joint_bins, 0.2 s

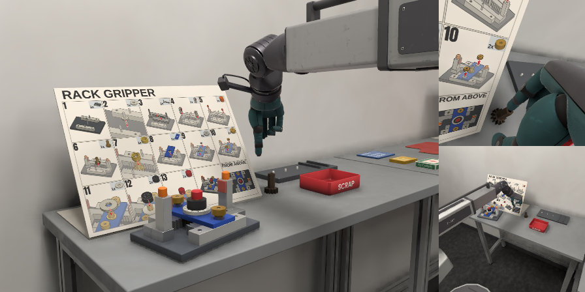R joints 13 88 173 -25 -60 45, 766 -221 124, -1 0 -100, 63 -78 -1, 17, tips 15 22 122, 16 71 123, 6 36 87, -9 31 78, -18 32 70. Torso joints 713. Camera 165 490 280, 71 -69 -16, -70 -72 -1

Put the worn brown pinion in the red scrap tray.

141 123 141 145 145 95 30 128 131 127 128 125 128 128 127 127 128 128 128 128 128 128 128
